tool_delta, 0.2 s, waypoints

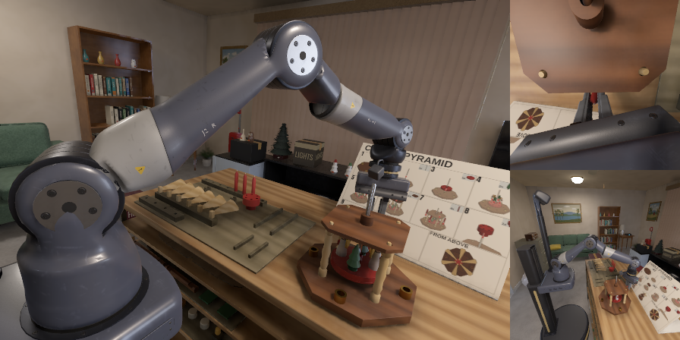R 316 293 568, -4 99 -12, -93 0 37, 13. Base. Camera 1287, 2 30 95, 100 -7 0

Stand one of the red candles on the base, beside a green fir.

R499500504500500500497 B500500500
